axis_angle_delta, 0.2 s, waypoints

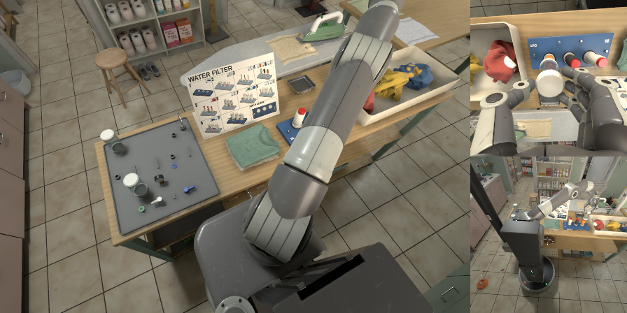R 478 -627 271, 0 0 -100, 12 99 0, 54, tips 0 -37 176, 30 32 178, 0 41 178, -30 32 178. Base. Head -26 60. Camera 0 127 895, 45 -22 -87, -44 -90 0

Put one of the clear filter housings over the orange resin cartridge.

position: 0.0 0.0 -0.4; rotation: 0.99 -0.13 0.00 0.8; gripper: 4.0; thumb: 0.0 0.5 -0.1; index: 0.0 0.0 0.0; middle: 0.0 -0.6 -0.1; ring: 0.0 0.0 0.0
base: 0.0 0.0 0.0
